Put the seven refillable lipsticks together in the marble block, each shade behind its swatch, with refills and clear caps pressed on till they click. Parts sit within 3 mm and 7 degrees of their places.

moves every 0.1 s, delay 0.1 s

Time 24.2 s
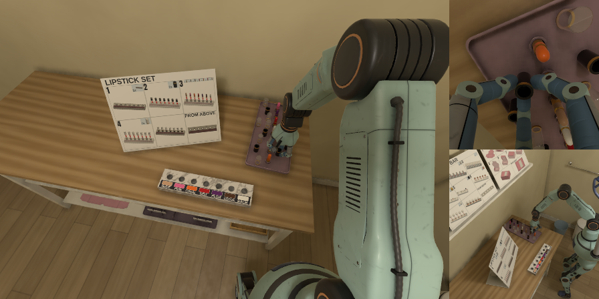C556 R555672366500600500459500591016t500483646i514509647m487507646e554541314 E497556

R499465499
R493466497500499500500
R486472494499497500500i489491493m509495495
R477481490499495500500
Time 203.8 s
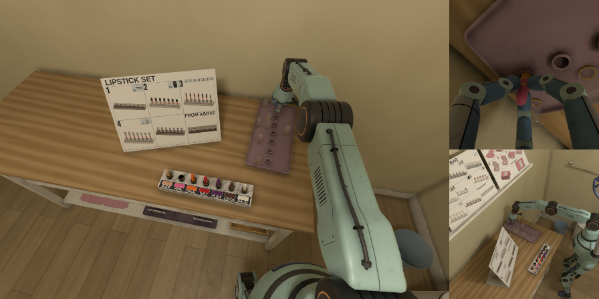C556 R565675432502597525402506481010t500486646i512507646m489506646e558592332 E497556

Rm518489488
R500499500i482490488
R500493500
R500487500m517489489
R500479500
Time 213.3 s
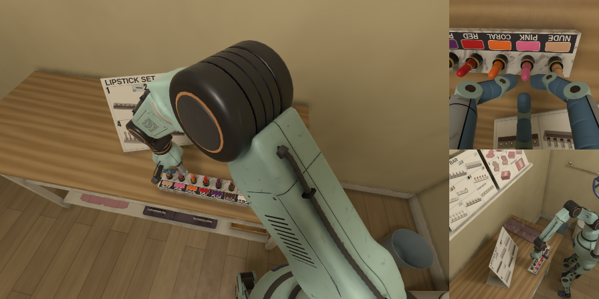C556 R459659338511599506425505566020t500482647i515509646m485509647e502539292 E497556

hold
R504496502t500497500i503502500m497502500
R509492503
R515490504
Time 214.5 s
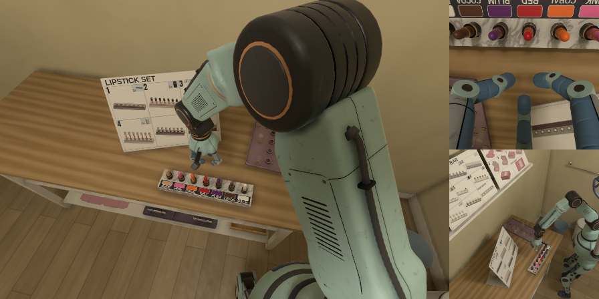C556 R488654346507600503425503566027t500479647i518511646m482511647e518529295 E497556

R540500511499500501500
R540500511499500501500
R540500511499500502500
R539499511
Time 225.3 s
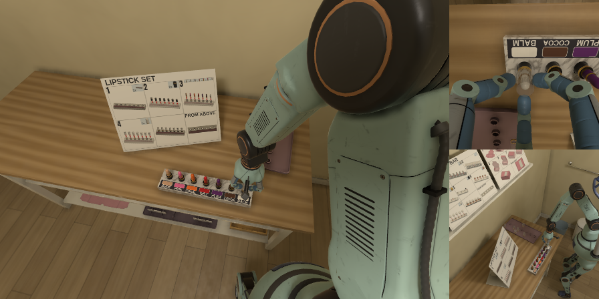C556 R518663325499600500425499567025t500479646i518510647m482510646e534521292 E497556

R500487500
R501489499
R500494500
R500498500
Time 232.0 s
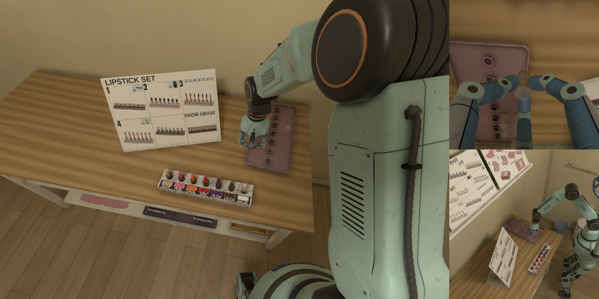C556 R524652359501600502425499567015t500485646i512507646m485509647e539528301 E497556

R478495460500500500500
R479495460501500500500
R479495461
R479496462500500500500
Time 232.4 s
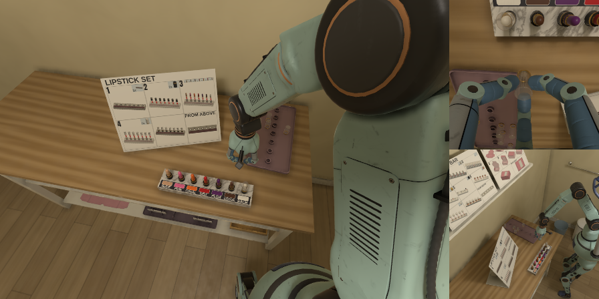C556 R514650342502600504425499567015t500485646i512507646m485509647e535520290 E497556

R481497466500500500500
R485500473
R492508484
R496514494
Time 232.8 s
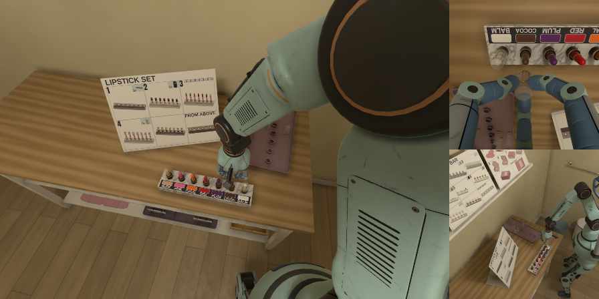C556 R507650328502600505425498567015t500485646i512507646m485509647e533516283 E497556

R499512499
R500507499
R500503499
hold
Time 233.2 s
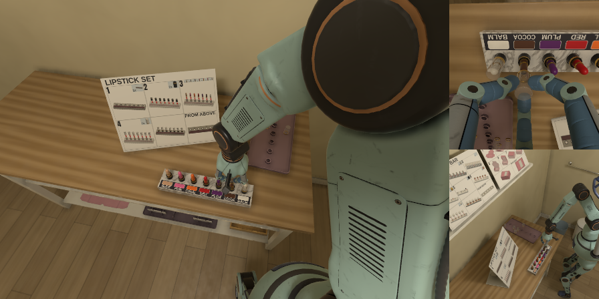C556 R506654327502600504425499567015t500485646i512507646m485509647e531518285 E497556

Rm519488488
hold
hold
R500501500
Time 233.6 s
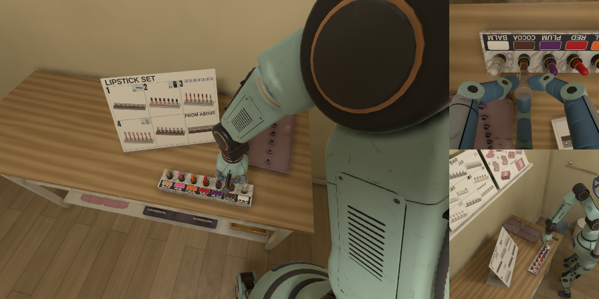C556 R506654327502600504425499567015t500485646i512507646m485509647e530518285 E497556

R501502500
R501504500
R500505500
R500505500
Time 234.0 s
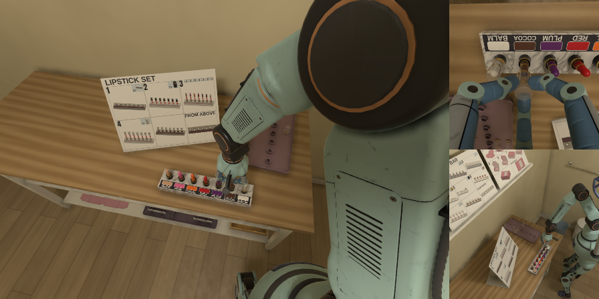C556 R506656327502600504425499567015t500485646i512507646m485509647e530519286 E497556

R500505500
R500505500
R499505500
R500505500
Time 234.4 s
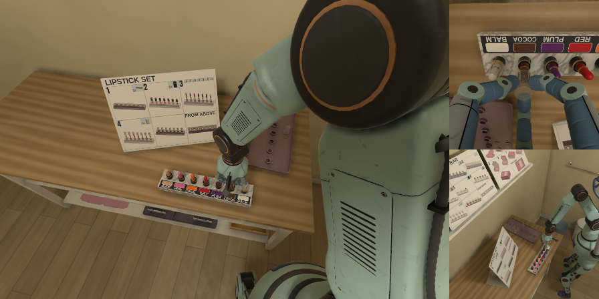C556 R506658327502600504425499567015t500485646i512507646m485509647e529520287 E497556

R500505500
R500505500
R500505500
R500505500
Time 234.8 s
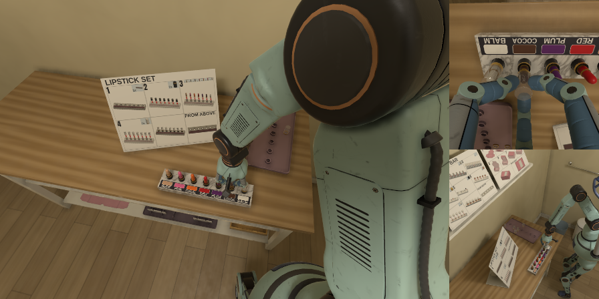C556 R506660327502600504425499567015t500485646i512507646m485509647e528521289 E497556

R500505500
R500505500
R500505500
R500505500
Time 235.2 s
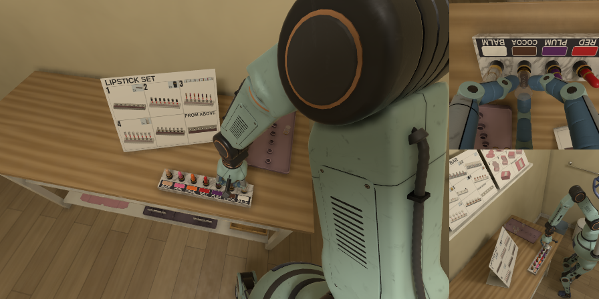C556 R506662327502600504425499567015t500485646i512507646m485509647e528522290 E497556

R500505500
R500505500
R500506500t499514493i483491490m519487487
R500506500
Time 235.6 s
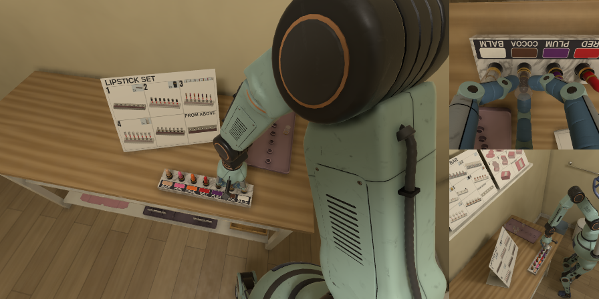C556 R506664327502600504425499567015t500485646i512507646m485509647e527524292 E497556

R500505500
R500500500
hold
hold
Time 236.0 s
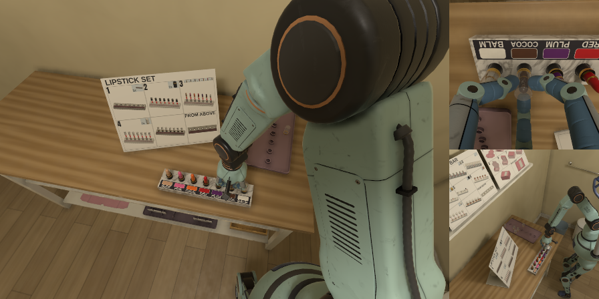C556 R506665327502600504425499567015t500485646i512507646m485508646e526524292 E497556

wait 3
Rt499513494i485492492m518489490
Rt500506498i493496497m508495496
Rt500499500i501500500m499500500
Rt500497500i502501500m498501500
Rt500497500i503502500m497501500
hold
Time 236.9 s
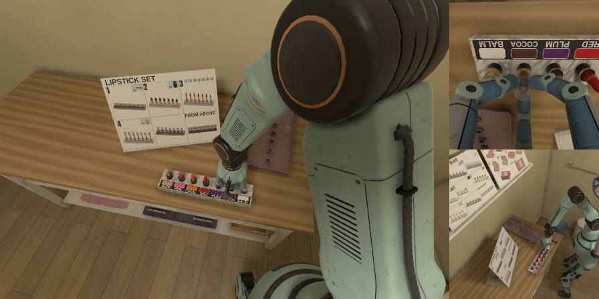C556 R506665327502600504425499567020t500482646i514508646m483509647e526524292 E497556

hold
Ri502501500m501500500
Rt500499500i502501500m501500500
Ri502501500
R500499500t500499500m500501500
R500496500t500499500
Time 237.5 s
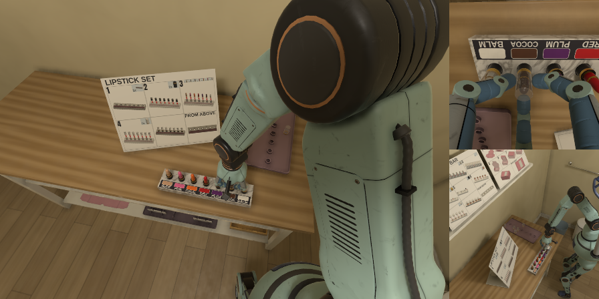C556 R506665327502600504425499567024t500480647i517510646m482510647e526524292 E497556

R500494500
R500491499
R500488499
R500487500i501500500
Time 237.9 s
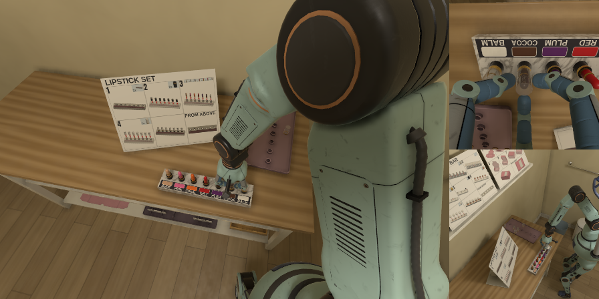C556 R506662327502600504425499567025t500479647i517510646m482511647e527523291 E497556

R500488500
R500492500
hold
hold
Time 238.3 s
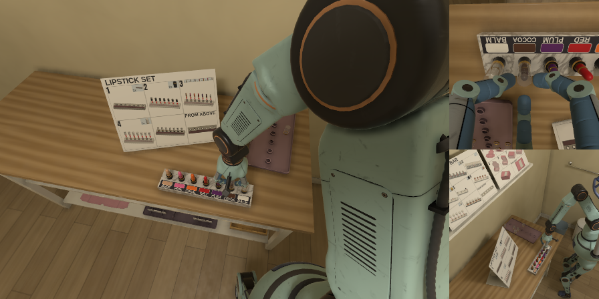C556 R506657327502600505425498567026t500479647i518510646m482511647e529520287 E497556

R503497505
R507493510
R511492515
R512493522
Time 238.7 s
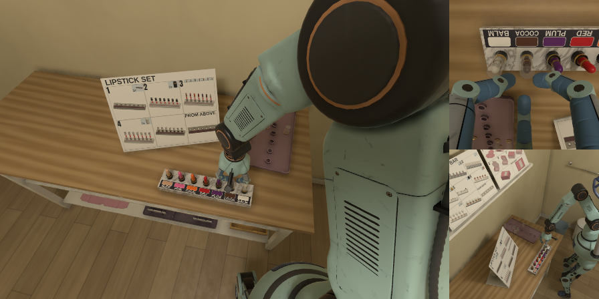C556 R508655330502600504425499567026t500479647i518510646m482511647e531519287 E497556

R513495532
R514497539499500500500
R514498541
R515498542
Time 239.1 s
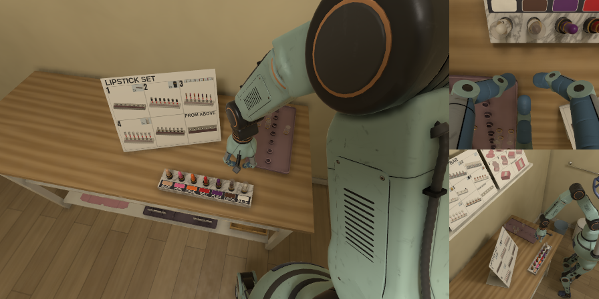C556 R514653344502600503425499567026t500479647i518510646m482511647e534522292 E497556

R518498540500500500500
R522498535
R529499529500500500500
R535501522
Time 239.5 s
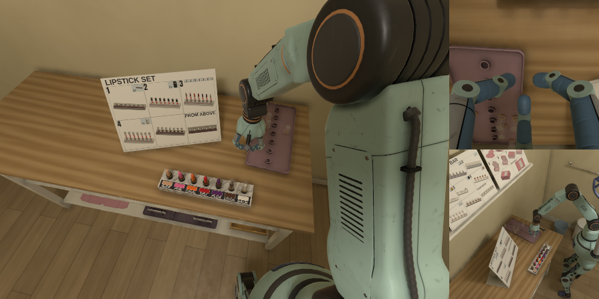C556 R523653360501600502425500567026t500479647i518510646m482511647e537527300 E497556

R539501518499500500500
R540500517
R541500517500500500500
R541500517500500500500
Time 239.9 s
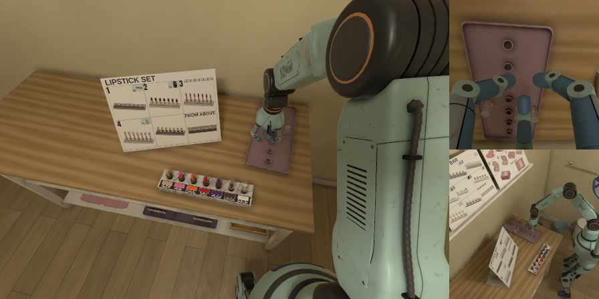C556 R540653369501600501425500567026t500479647i518510646m482511647e545530304 E497556

R541500517
R541501517500500500500
R539501519499500500500
R536500522
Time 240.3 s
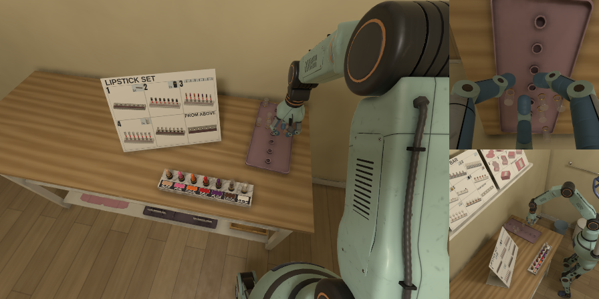C556 R558653376500600500425500566026t500479647i518510646m482511647e554534309 E497556

R527501528
R517503533
R509507536
R505511535
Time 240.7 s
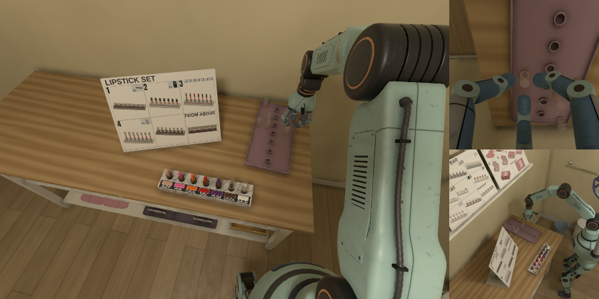C556 R568654389500600499425500566026t500479647i518510646m482511647e560543315 E497556

R502517524
R501522511
R500520503
R500515500
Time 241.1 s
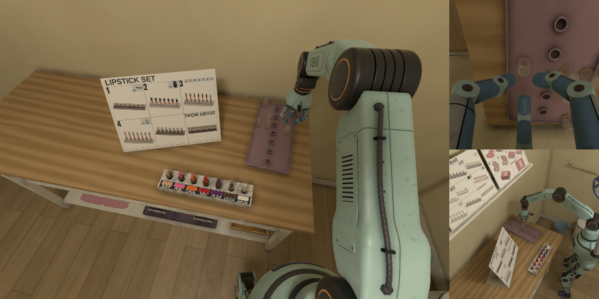C556 R570662398500600499425501566026t500479647i518510646m482511647e561555323 E497556

R500509500
R500503500
hold
hold
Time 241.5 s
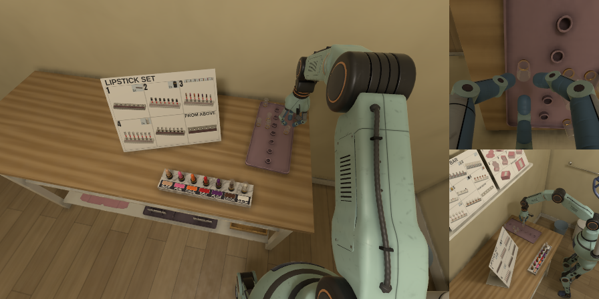C556 R570665398500600500425500566026t500479647i518510646m482511647e561558324 E497556

R500503500
R500508500
R500514500
R500517500
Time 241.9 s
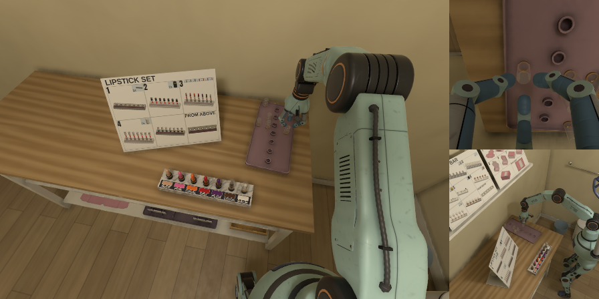C556 R570667398500600500425500566026t500479647i518510646m482511647e561558324 E497556

R500516500
R500513500
R500509500
R500506500
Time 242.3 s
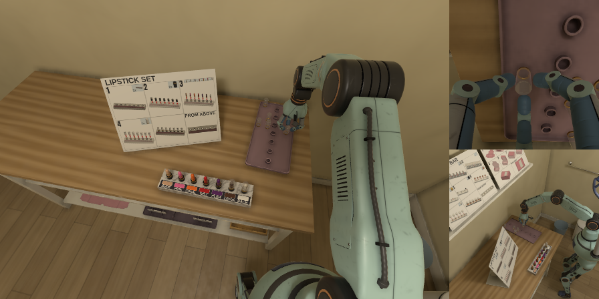C556 R570673398500600500425500566026t500479647i518510646m482511647e561562326 E497556

hold
hold
hold
Rt500505500i496498500m504497500
hold
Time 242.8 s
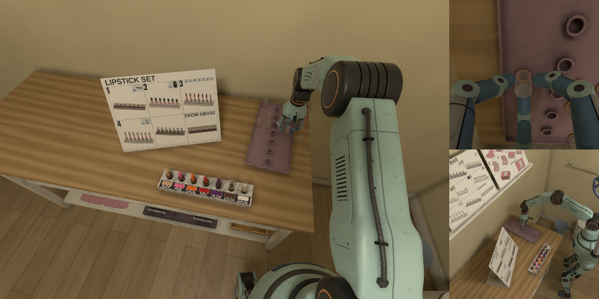C556 R570674398500600500425500566026t500479647i518510646m482511647e561563326 E497556

Rt500505500m504497500
Rt500505500i496498500m505497500
Rt500504498i496498498m505498497
Rt500509495i489493494m512494493
